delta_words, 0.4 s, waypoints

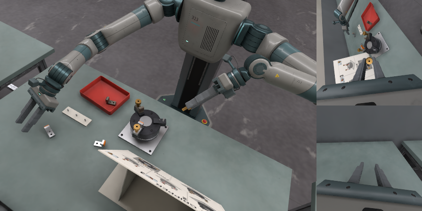R -452 748 454, -55 63 -55, -70 1 71, 43. L 196 580 485, -71 69 -16, 54 67 50, 24. Base. Camera 805, 10 77 63, 99 -12 0

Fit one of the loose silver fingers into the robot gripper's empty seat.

R right 74 up 32 away 19 tipaway 7 cw 3 tipright 8 open 21 L right 0 close 23 B500500500
